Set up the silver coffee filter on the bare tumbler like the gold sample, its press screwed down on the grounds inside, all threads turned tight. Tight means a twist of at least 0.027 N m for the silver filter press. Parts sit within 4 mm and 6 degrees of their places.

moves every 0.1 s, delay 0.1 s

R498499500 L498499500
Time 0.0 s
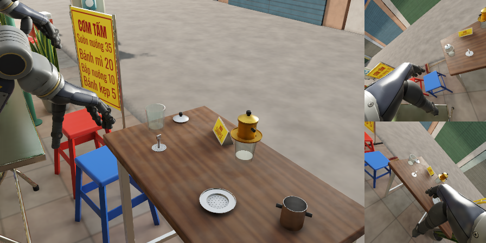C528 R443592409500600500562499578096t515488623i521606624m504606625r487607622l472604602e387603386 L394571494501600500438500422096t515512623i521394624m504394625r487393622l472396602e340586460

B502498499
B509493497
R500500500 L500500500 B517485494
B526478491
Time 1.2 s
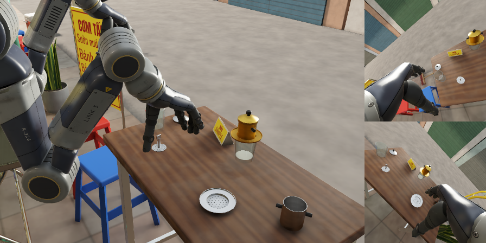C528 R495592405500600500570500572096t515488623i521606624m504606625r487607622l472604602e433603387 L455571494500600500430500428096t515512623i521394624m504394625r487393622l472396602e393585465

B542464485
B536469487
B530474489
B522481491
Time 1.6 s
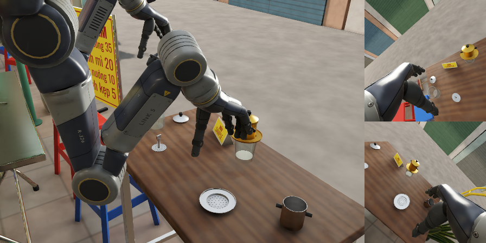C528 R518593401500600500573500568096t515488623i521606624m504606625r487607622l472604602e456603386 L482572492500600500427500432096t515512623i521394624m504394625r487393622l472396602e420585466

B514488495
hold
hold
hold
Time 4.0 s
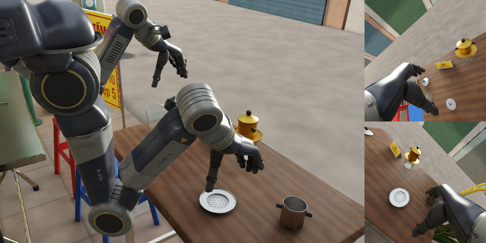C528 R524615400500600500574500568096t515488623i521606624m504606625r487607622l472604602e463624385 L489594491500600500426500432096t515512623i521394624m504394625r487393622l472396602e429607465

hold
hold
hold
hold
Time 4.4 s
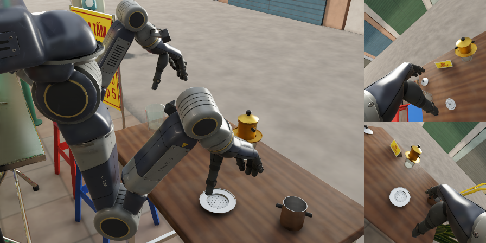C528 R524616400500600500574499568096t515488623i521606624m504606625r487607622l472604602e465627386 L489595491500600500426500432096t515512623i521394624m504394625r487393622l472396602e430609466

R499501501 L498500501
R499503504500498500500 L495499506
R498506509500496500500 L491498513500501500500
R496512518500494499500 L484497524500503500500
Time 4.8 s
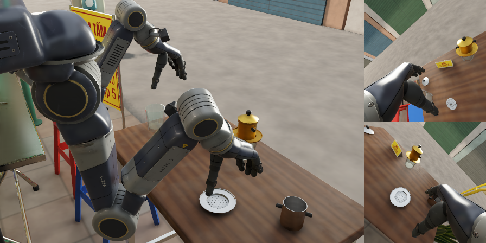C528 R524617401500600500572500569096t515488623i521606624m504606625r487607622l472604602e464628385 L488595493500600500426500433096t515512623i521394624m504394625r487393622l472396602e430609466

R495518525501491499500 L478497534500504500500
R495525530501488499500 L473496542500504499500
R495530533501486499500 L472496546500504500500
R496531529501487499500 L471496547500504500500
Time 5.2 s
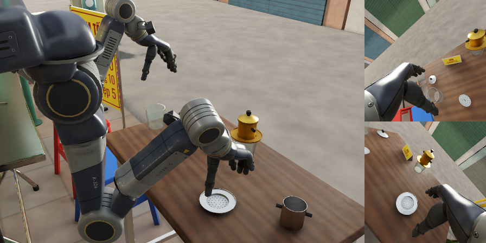C528 R523627412501600501561499579096t515488623i521606624m504606625r487607622l472604602e456629384 L479594508501600500422500437096t515512623i521394624m504394625r487393622l472396602e428610473

R497529521501489499500 L471495547500504500500
R498522512501492499500 L471495546500504500500
R498514506501495499500 L472496545500504500500
R499506502 L474496541500504500500
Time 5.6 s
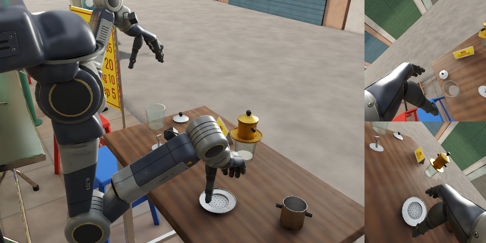C528 R522638421501600502549497587096t515488623i521606624m504606625r487607622l472604602e450629382 L467592529500600499418500442096t515512623i521394624m504394625r487393622l472396602e426608484

R499501500500500500500 L477495536501504500500
L483496526
L489498515500501500500
L494499506
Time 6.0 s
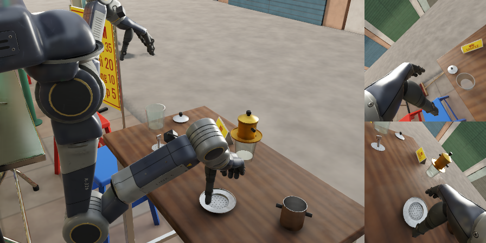C528 R522639421502600502548497588096t515488623i521606624m504606625r487607622l472604602e449629381 L458590543500600500416500446096t515512623i521394624m504394625r487393622l472396602e424604494

L498499501
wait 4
R499499499 L499499499
hold
hold
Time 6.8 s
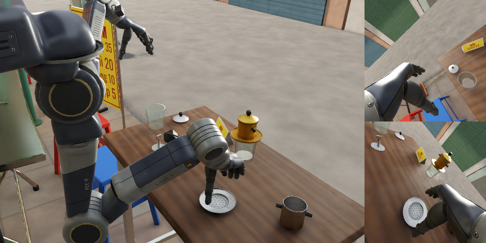C528 R522639421502600502548497588096t515488623i521606624m504606625r487607622l472604602e449629381 L458590544500600499416500446096t515512623i521394624m504394625r487393622l472396602e423604495

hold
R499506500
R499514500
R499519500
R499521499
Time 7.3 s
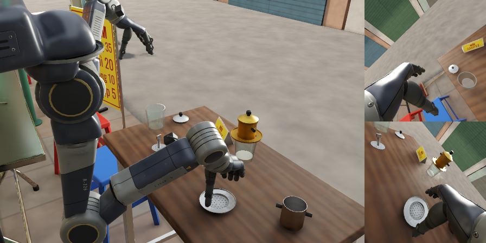C528 R522642421501600502548497588096t515488623i521606624m504606625r487607622l472604602e447629381 L458590544500600499416500446096t515512623i521394624m504394625r487393622l472396602e423604495

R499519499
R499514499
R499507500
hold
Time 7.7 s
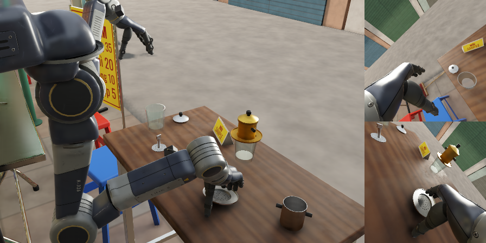C528 R522649421502600502548497588096t515488623i521606624m504607625r487607622l472604602e443628379 L458590544500600499416500446096t515512623i521394624m504394625r487393622l472396602e423604495

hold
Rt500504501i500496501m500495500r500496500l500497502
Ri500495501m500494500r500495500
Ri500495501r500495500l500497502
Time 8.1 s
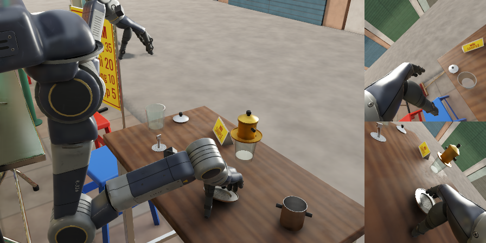C528 R522650421502600503548496588096t515489623i521606624m504607625r487606622l472604602e442628379 L458590544500600499416500446096t515512623i521394624m504394625r487393622l472396602e423604495

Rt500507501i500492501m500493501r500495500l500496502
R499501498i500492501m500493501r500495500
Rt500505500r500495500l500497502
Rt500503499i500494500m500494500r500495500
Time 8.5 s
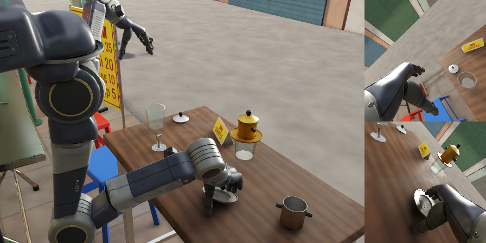C528 R522650421502600503548496588092t515495625i521601625m504602625r488600622l472599605e442628379 L458590544500600499416500446096t515512623i521394624m504394625r487393622l472396602e423604495

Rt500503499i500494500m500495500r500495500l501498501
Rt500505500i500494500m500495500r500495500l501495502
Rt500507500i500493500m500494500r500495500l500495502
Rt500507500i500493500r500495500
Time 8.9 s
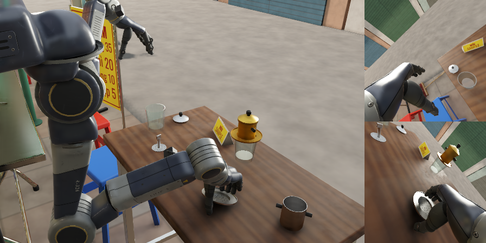C528 R522650421502600503548496588080t515501624i521594625m504596625r488593622l473595607e442628379 L458590544500600499416500446096t515512623i521394624m504394625r487393622l472396602e423604495

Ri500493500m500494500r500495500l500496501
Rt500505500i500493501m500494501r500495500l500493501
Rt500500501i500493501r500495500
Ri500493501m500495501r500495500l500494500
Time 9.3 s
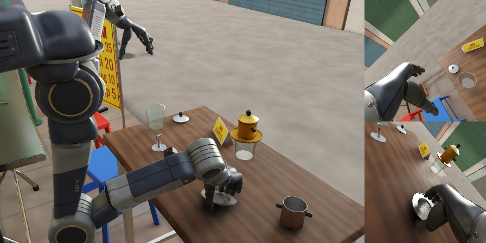C528 R522649421502600503548496588069t515507624i521589625m504592625r488586622l473588609e442628379 L458590544500600499416500446096t515512623i521394624m504394625r487393622l472396602e423604495

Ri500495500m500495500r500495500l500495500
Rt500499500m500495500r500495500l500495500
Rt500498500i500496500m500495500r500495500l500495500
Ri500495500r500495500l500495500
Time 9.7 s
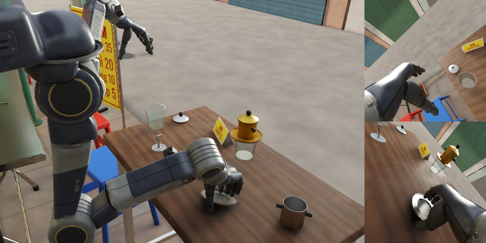C528 R522649421502600504548496588068t515504625i521586625m504589625r488580622l472581609e442628379 L457590544500600499416500446096t515512623i521394624m504394625r487393622l472396602e423604495

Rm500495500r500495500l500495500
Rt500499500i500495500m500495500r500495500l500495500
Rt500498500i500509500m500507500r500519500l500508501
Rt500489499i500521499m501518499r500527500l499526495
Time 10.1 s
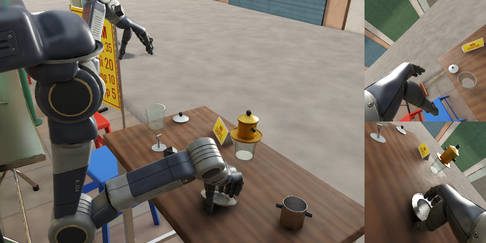C528 R522649421503600504548496588070t515501625i521584625m504586625r488575622l472575609e442628379 L457590544500600499416500446096t515512623i521394624m504394625r487393622l472396602e423604495

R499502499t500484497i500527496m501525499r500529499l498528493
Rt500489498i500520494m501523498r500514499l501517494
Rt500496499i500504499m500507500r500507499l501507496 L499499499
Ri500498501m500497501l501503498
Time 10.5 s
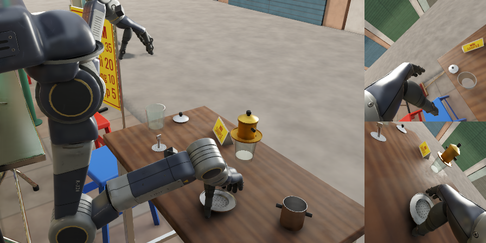C528 R522650421502600503548497588096t515489623i521608623m504607625r488603622l471600605e443628379 L458590544500600499416500446096t515512623i521394624m504394625r487393622l472396602e424604495

R499498499i500497501
R500494499l500501500
R500488499
R499482499
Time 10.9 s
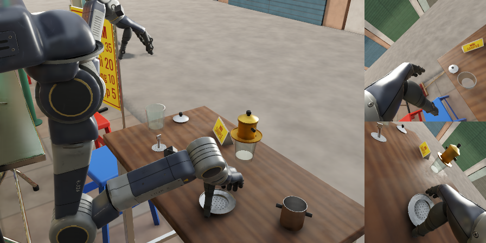C528 R522649421502600502548497588096t515487623i521606624m504607625r488607621l472605602e443628379 L458590544500600499416500446096t515512623i521394624m504394625r487393622l472396602e424603495

R499479499
R499480499
R499485499
R499492499
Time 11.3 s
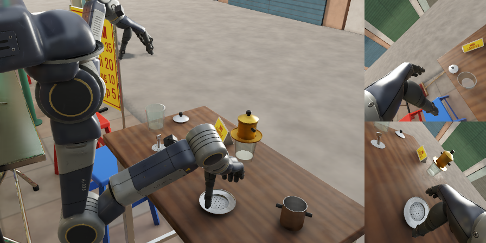C528 R521641421502600502548497588096t515488623i521606624m504607625r488607621l472603603e447629381 L458590544500600499416500446096t515512623i521394624m504394625r487393622l472396602e424603495

hold
hold
hold
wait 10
R500506499
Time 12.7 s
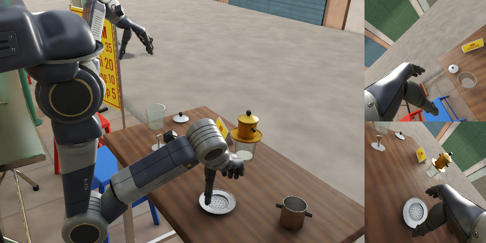C528 R521639421502600502548497588096t515488623i521606624m504607625r488607621l472603603e448629381 L458590544500600499416500446096t515512623i521394624m504394625r487393622l472396602e423604495

R499513499
R499519498
R499520498
R499518498
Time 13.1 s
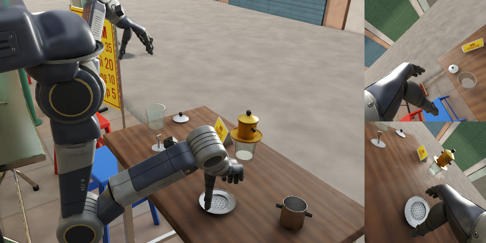C528 R521644421501600502548497588096t515488623i521606624m504607625r488607621l472603603e445629380 L458590544500600499416500446096t515512623i521394624m504394625r487393622l472396602e423604495

R499513499
R499507500
hold
hold
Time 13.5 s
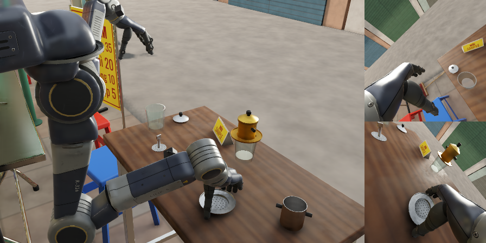C528 R521650420501600502548497588096t515488623i521606624m504607625r488607621l472603603e442628379 L458590544500600499416500446096t515512623i521394624m504394625r487393622l472396602e423604495

Rt500510502i500492502m500495500r500495500l500497502
Ri500490502m500494500r500494500l500496502
Rt500509501i500491501r500494500
Rt500501500i500499500m499495500r500494500l500498501
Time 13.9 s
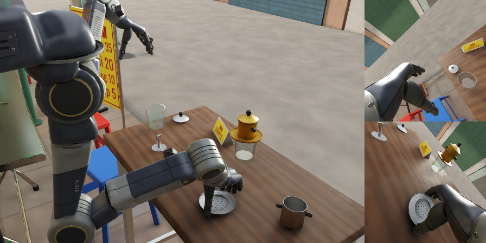C528 R521650420502600502548497588093t515494624i521601625m505602625r488602621l472600605e442628379 L458590544500600499416500446096t515512623i521394624m504394625r487393622l472396602e423604495

Rm499495500r500494500
Rm500495500r500494500
Rt500508501i500495501m500501500l500496502
Rt500513502i500493501m501500500
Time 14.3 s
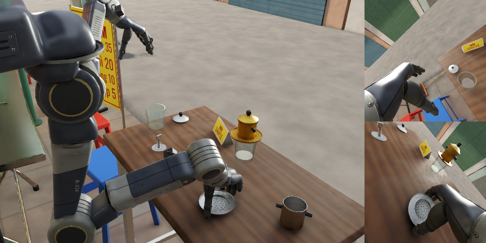C528 R521650420502600502548497588093t515492624i521600625m504599625r488595621l472599605e442628379 L458590544500600499416500446096t515512623i521394624m504394625r487393622l472396602e423604495

Ri500494501
Rt500510502m500498500r500499501
Rr500498501
hold
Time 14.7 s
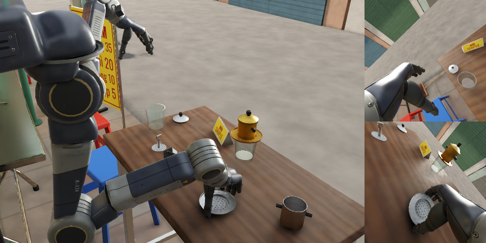C528 R521650420502600502548497588091t515495624i521600625m504601625r488595621l472595607e442628379 L458590544500600499416500446096t515512623i521394624m504394625r487393622l472396602e423604495

R500497499
R500494500
R500490500
R498488501
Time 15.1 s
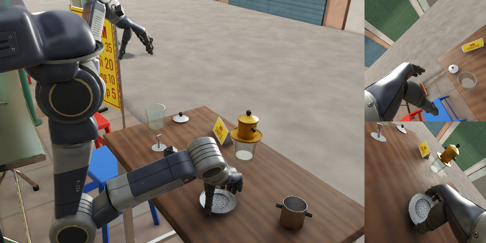C528 R522649420502600502548497588091t515494624i521600625m504601625r487594622l472595607e443628379 L458590544500600499416500446096t515512623i521394624m504394625r487393622l472396602e423604495

R496484506t499509501r500499500
R492480515
R486478528
R481478540
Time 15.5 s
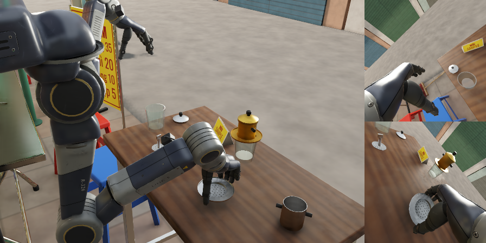C528 R519641425502600502548497588091t515494624i521600625m504601625r487595622l472595607e446629380 L458590544500600499416500446096t515512623i521394624m504394625r487393622l472396602e423604495

R478479545
R477479546
R476482546
R476484546
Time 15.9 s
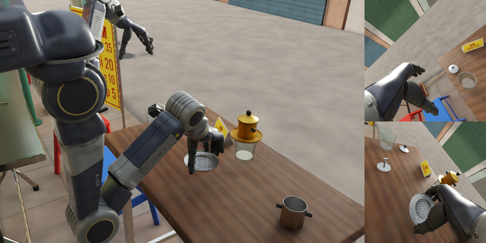C528 R510632445502600502548497588091t515495624i521600625m504601625r487595622l472595607e452629381 L458590544500600499416500446096t515512623i521394624m504394625r487393622l472396602e423604495

R476486546
R476487547
R477487549
R477487549
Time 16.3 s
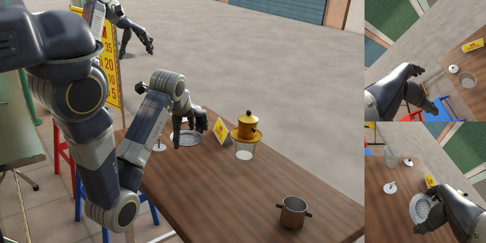C528 R500626466502600502548498588091t515495624i521600625m504601625r487595622l472595607e461628390 L458590544500600499416500446096t515512623i521394624m504394625r487393622l472396602e424604495

R476487548
R476488548
R476489548t500509501i499493501r501499500
R476491548501499500500
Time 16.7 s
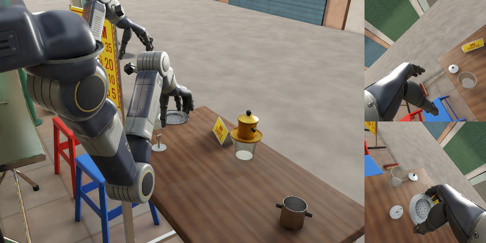C528 R490621488502600502548498588091t515495624i521600625m504601625r487595622l472595607e469623405 L458590544500600499416500446096t515512623i521394624m504394625r487393622l472396602e424604495

R476492548
R476493547
R477496544
R480500538
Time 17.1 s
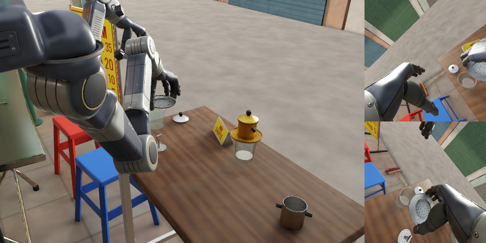C528 R479618509502600502547498588091t515494624i521600625m504600625r488595622l472595607e470615421 L457590544500600499416500446096t515512623i521394624m504394625r487393622l472396602e423604495

R486504527
R492506515
R497504505
R500501500
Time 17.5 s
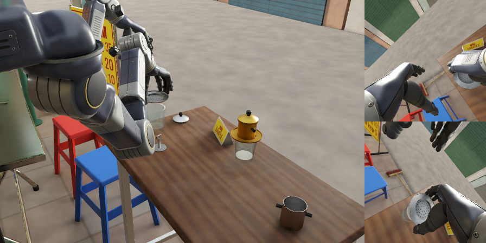C528 R474620520502600502547498588091t515494624i521600625m504600625r488595622l472595607e469609429 L457590544500600499416500446096t515512623i521394624m504394625r487393622l472396602e423604495

hold
Rt501510502m501498501
hold
hold
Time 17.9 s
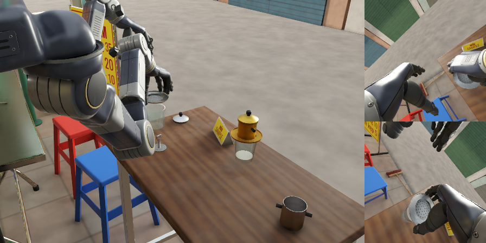C528 R474620520502600502547497588091t515494624i521600625m504600626r488594622l472595607e468609429 L457590544500600499416500446096t515512623i521394624m504394625r487393622l472396602e423604495

hold
hold
R500499498
hold
R500499498
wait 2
R500503499499500498500
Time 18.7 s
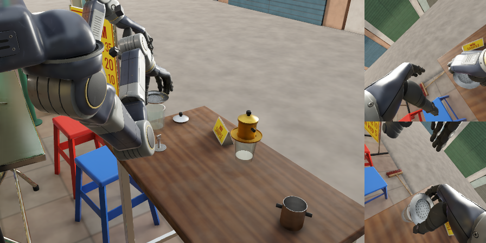C528 R474620520502600502547497588091t515494624i521600625m504601626r488594622l472595607e468610428 L457590544500600499416500446096t515512623i521394624m504394625r487393622l472396602e423604495

R500507500497500497500
R499512501496500495500
R499515501496500494500
R498513501497500495500
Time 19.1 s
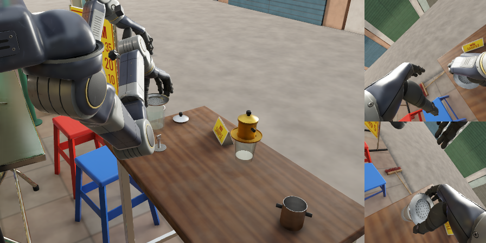C528 R474624520506600498547498588091t515494624i521600625m504601626r488594622l472595607e468609429 L457590544500600499416500446096t515512623i521394624m504394625r487393622l472396602e423604495

R498509500498500497500
R499508499
R500508498
R501507498
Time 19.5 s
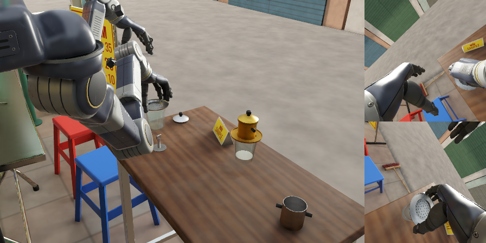C528 R474629521511599495547499588091t515494624i521600625m505601626r488594622l472595607e467609429 L457590544500600499416500446096t515512623i521394624m504394625r487393622l472396602e423604495

R501505498
hold
R500501498
hold
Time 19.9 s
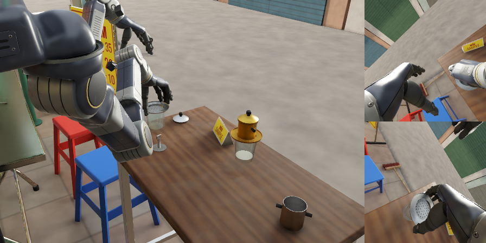C528 R474631520511599495547499588091t515495624i521600625m505601626r488594622l472595607e467610428 L457590544500600499416500446096t515512623i521394624m504394625r487393622l472396602e423604495

hold
R500500498t500505501i500496501m500499500
R500499498t500501500i500500501m499500500
Rt500499500i500502500m500502500r500502500l500501499
Rt500497500i500503500m500503500r500503500l500503499
Rt500496500i500503500m501504500r500505500l500504498
Rt500494499i500506499m500503500r500510500l500507497
Rt500496499i500503499m500502500r500510500l500507496
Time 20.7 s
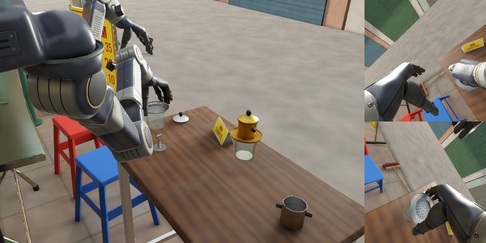C528 R474631520511599495547499588096t515490624i521605625m505604626r488598622l473596607e467610428 L457590544500600499416500446096t515512623i521394624m504394625r487393622l472396602e423604495

Ri500501500l499507496
Rm500501499l499505497
hold
Rt500501500
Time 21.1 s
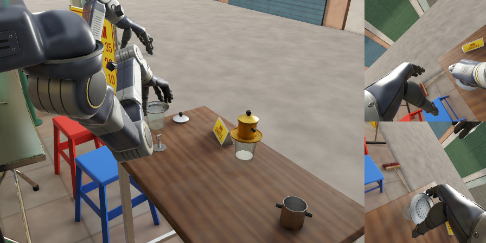C528 R474631520511599495547499588096t515487623i521605624m504606625r488607622l473600604e467610428 L457590544500600499416500446096t515512623i521394624m504394625r487393622l472396602e423604495

R499495498l499504498
R499490498
R499480498r499500500
R501473495501501501500 L500500498
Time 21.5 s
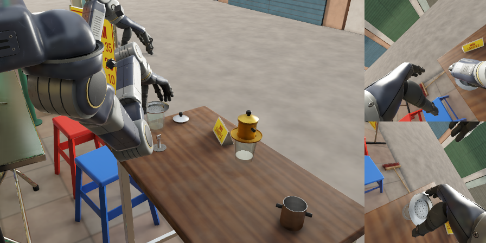C528 R474628520511599495547499588096t515488623i521605625m504606625r488607622l472604603e467610429 L457590544500600499416500446096t515512623i521394624m504394625r487393622l472396602e423604495

R509469486502502504500 L501502495500502500500
R519471475504503507500 L503504490501505499500
R527476465505504509500 L506508482501510499500
R531482458505505509500 L509512475500515500500e492511492
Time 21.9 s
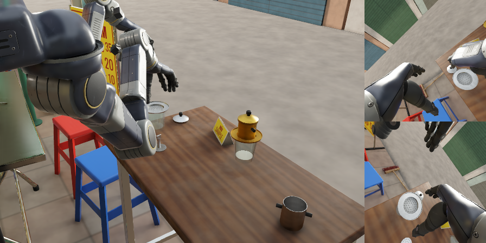C528 R479616513504600499550499586096t515488623i521605625m504606625r487607622l472604602e469609428 L458592542501600500413501451096t515512623i521394624m504394625r487393622l472396602e423605494

R533487456506505509500 L510514472500517501500e489512494
R534490456506505510500 L510515471500518500500e490512492
R536491455506505510500 L511516470499519500500
R536492455506505509500 L511517470500520500500
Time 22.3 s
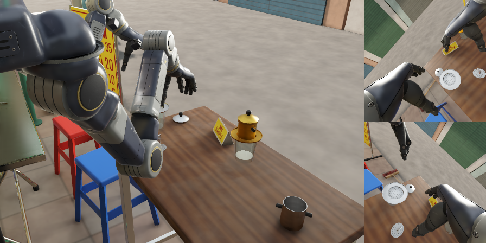C528 R493610495489599509557499582096t515488623i521605625m504606625r487607622l472604602e473616418 L463598530500600500403500475096t515512623i521394624m504394625r487393622l472396602e419610490

R536493455506505509500 L511517469500519500500
R535494454506505509500 L510517469500519499500
R535494454506505509500 L511517470499519499500
R534495455507505509500 L511518470499519500500
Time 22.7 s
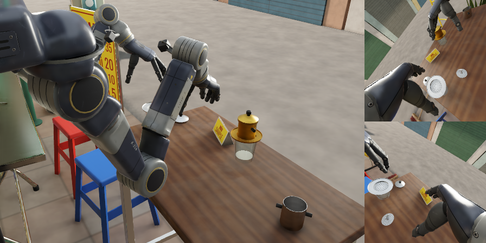C528 R509607475477595520563499577096t515488623i521605625m504606625r487607622l472604602e475619409 L468606517501600500400501505096t515512623i521394624m504394625r487393622l472396602e416615484

R535497455507505508500 L511518470500519500500
R536499454507504508500 L510517471500519500500
R536500454507504508500 L510517472500519500500
R536500454507505508500 L510519472500519500500
